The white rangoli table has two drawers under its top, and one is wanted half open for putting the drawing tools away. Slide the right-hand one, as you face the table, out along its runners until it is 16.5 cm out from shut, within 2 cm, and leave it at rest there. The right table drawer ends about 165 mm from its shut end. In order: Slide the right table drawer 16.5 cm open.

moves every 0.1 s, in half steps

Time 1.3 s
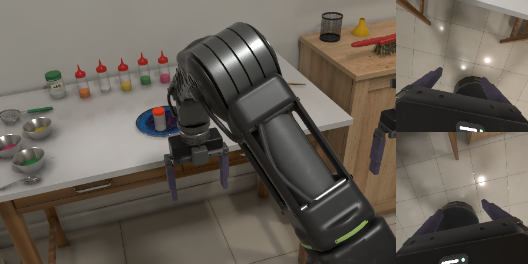C532 R612658445500600500596500527110e652539390 L494660433500600500596500527110e511549362

R500498498 L500498498
L504500501502498499500
L507502506505496497497
L510504509507494496500
L513508514510492494496
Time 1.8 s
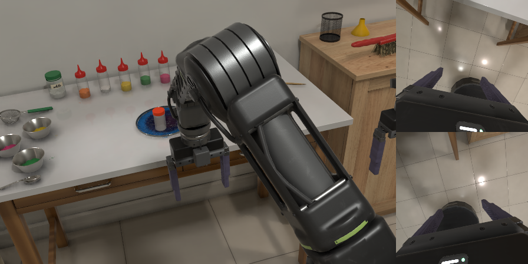C532 R612658445500600500596500527110e652539390 L495661435502600503596497529107e510549361

L518510519515490491500
L521512522517488490496
L526514527520486486500
L531518532522482485495
L533518533525480483500
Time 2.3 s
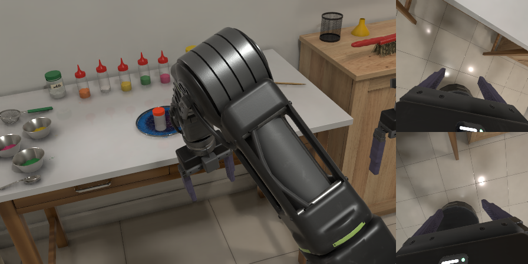C532 R612658445500600500596500527110e652539390 L502665443512597522589479541094e508550360

L533514533527482484496
L533514533527482484500
L533514533525480483495
L531516532525480483500
L531516532527482484496
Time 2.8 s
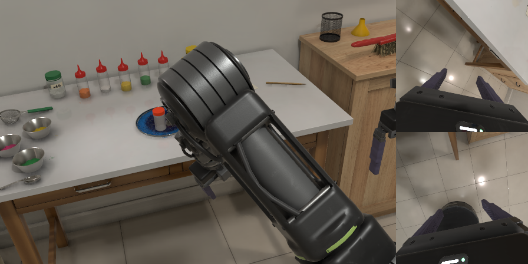C532 R612658445500600500596500527110e652539390 L511670453520586547575456549081e502554358

L532516530527482484500
L534514531525482483495
L533514533525482483500
L531514534527480482496
L529512532527480482500
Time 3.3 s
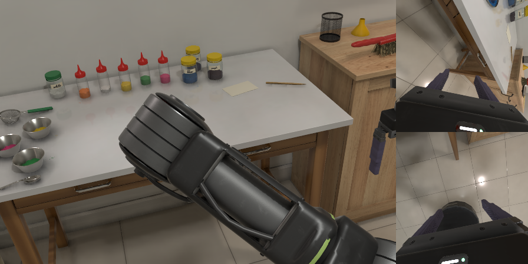C532 R612658445500600500596500527110e652539390 L519675462521569569558434548072e489568355

L527512533527482484495
L529512534527482484500
L529512534527480484495
L529512532527480484500
L527510531527480484496
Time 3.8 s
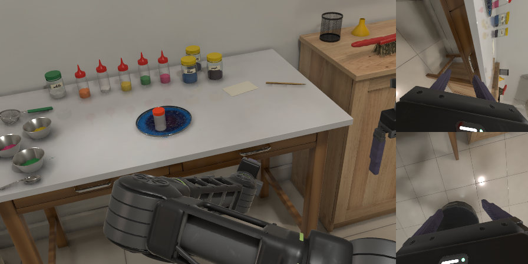C532 R612658445500600500596500527110e652539390 L526679471515548586538417540058e478596353

L527510533527480482500
L529512534527482484495
L529514532527482484500
L530514528527480484496
L529512526527480484500
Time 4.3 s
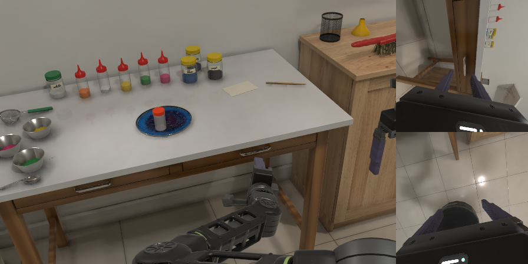C532 R612658445500600500596500527110e652539390 L533683480504525597518405523049e482630352

L529512526527480484496
L527512525524482485500
L526512521522484487500e556558522
L521510515519486488500e546532530
L517508513515490491497e538522528
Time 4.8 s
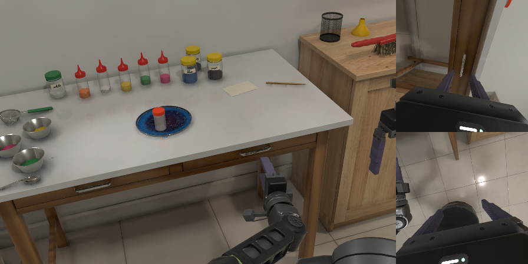C532 R612658445500600500596500527110e652539390 L539686486491505599504400505042e497650356

L514506510512492493500e531516524
L511502507509494496500e523508522
L507500504505496497500e513502515
L504500501
hold
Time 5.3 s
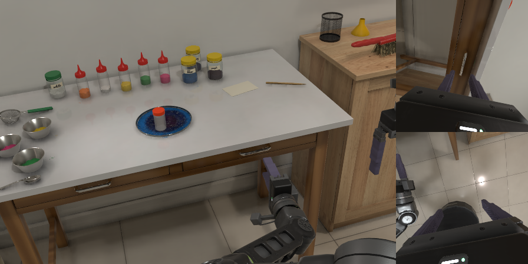C532 R612658445500600500596500527110e652539390 L541687488487500599500400500042e502652360

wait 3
L500496498
hold
L498496500
hold
hold
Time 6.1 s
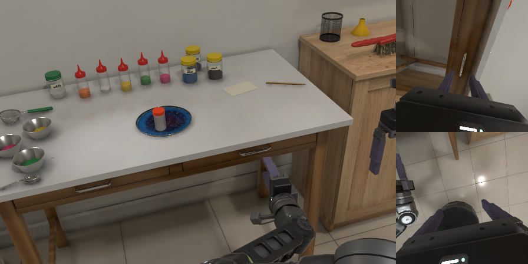C532 R612658445500600500596500527110e652539390 L540686488487500599500400500042e502652360

L500500500500500500492
L496500516e504488517
L492500531e509474537
L488502540e514468545
L487502546e518470546
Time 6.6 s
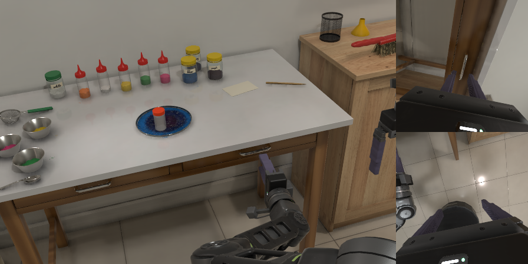C532 R612658445500600500596500527110e652539390 L539687494487500599500400500034e503648367

L487500544e520470544
L486498540e519472540
L489496534
L493498527
L497498514
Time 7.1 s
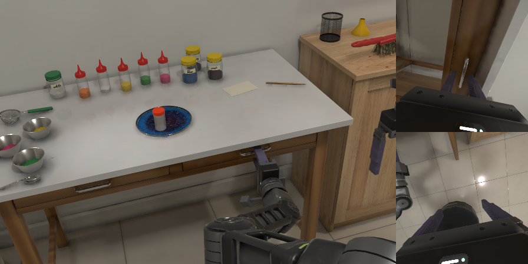C532 R612658445500600500596500527110e652539390 L535687505487500599500400500034e509642376

hold
hold
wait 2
L500498502
L499498506
L500498508
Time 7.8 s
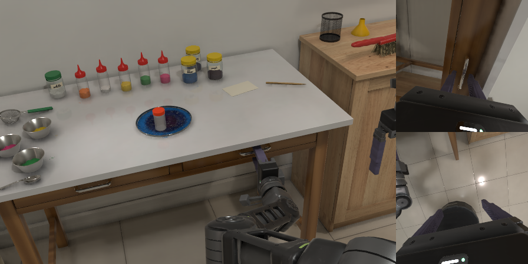C532 R612658445500600500596500527110e652539390 L535687506487500599500400500034e509642376

L498498508
L498498510
L498498510
L498498510
L498498508
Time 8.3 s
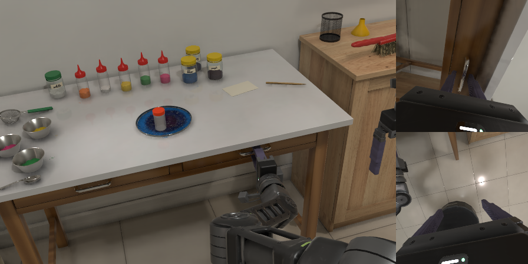C532 R612658445500600500596500527110e652539390 L534687509487500599500400500034e512642378

L498498508
L498498510
L498496510
hold
L500498500
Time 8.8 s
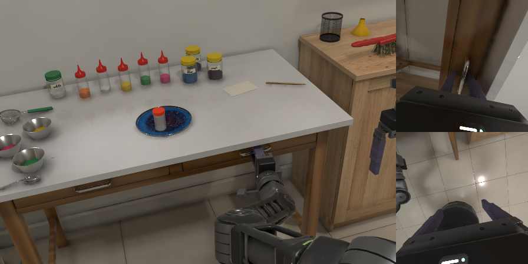C532 R612658445500600500596500527110e652539390 L534687512487500599500400500034e514642380

hold
hold
L499498498500500500466
hold
hold
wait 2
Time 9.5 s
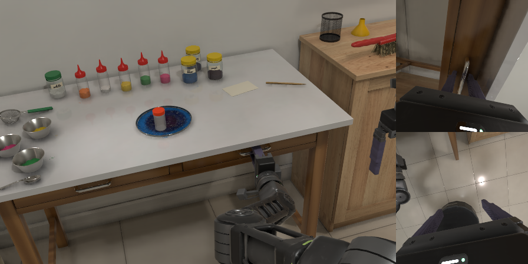C532 R612658445500600500596500527110e652539390 L534687512487500599500400500027e513642379

hold
hold
hold
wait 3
L501502496
L501502494
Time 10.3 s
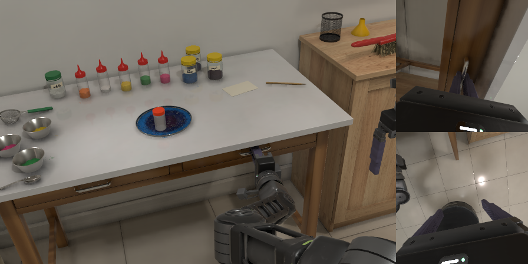C532 R612658445500600500596500527110e652539390 L534687512487500599500400500010e513641379

L502502490
L505500487
L506500485
L506500483
L507498481
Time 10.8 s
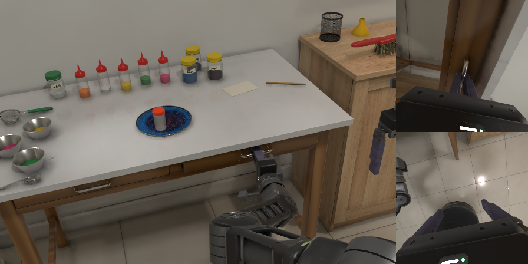C532 R612658445500600500596500527110e652539390 L534687509486500599500400500010e511642378

L505498479
L508498477
L508498477
L508498477
L508498475
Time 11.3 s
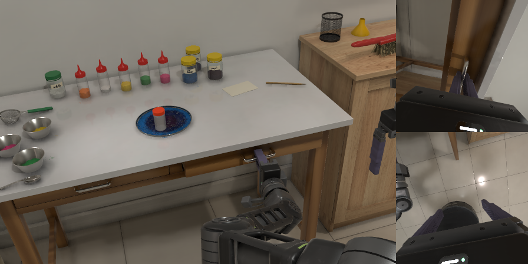C532 R612658445500600500596500527110e652539390 L536687503486500599500400500010e507642375

L508498475
L508498475
L508498477
L508498477
L508498477
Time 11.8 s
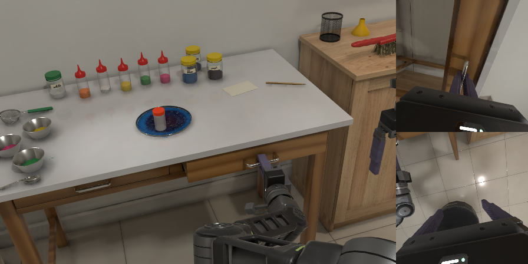C532 R612658445500600500596500527110e652539390 L538687497486500599500400500010e504642372

L508498475
L508498475
L508498477
L508498477
L508498475
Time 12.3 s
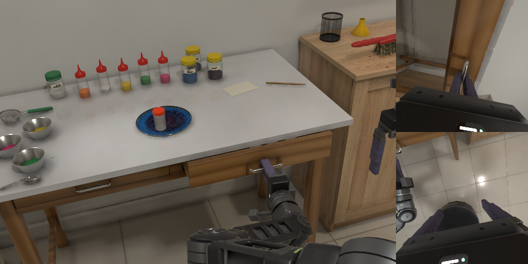C532 R612658445500600500596500527110e652539390 L540687491486500599500400500010e501642370

L508498475
L508498477
L508498477
L508498477
L508498475
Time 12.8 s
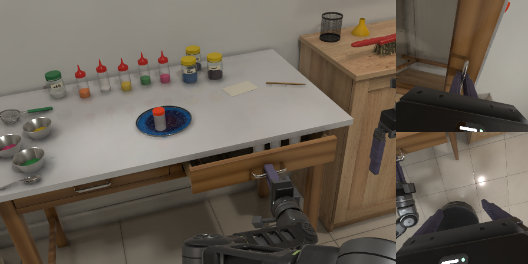C532 R612658445500600500596500527110e652539390 L541687484486500599500400500010e499643367

L508498475
L508498477
L508498477
L508498477
L508498477
